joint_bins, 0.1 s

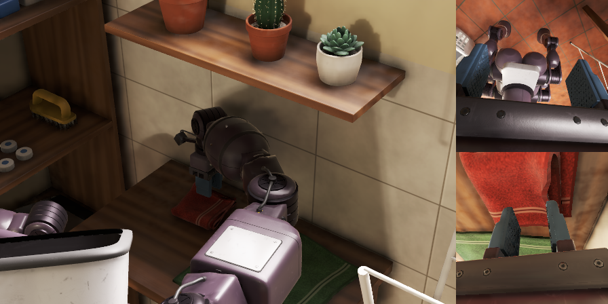R joints 108 60 -71 55 94 -90 -30, 869 -328 869, -8 5 -100, 76 -64 -10, 34. L joints 94 36 -49 126 78 -115 101, 530 6 902, 0 0 -100, 0 -100 0, 94. Torso joints 94. Camera -579 -221 1988, 81 -9 -57, -12 -99 -2

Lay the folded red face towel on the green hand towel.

127 132 130 132 130 128 150 201 128 128 128 128 128 128 128 255 128
